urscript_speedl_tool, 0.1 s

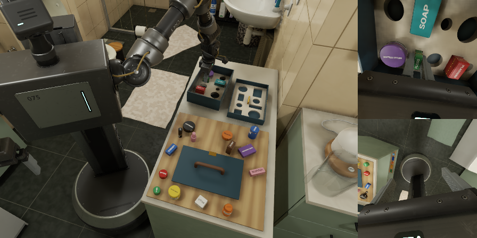R -424 537 262, 0 100 0, -96 0 -28, 110. L 156 827 985, 1 100 1, -39 1 -92, 15. Camera 868, 0 77 64, 100 0 0

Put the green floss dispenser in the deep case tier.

speedl(in_tool([0.000, 0.000, 0.000, 0.00, 0.00, 0.00]), a=5) # right
rq_move(0) # right
speedl(in_tool([0.000, 0.000, 0.000, 0.00, 0.00, 0.00]), a=5) # left
rq_move(188) # left
